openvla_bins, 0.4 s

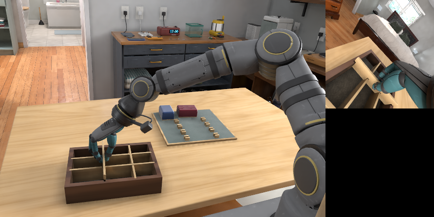R -157 131 719, -8 89 45, -96 5 -28, 0, tips 13 33 105, 18 46 105, 3 45 106. Base. Camera 503, 6 -90 -43

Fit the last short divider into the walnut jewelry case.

129 130 129 128 128 128 0 128 128 128 128 128 128 128 128 128 128 128 128
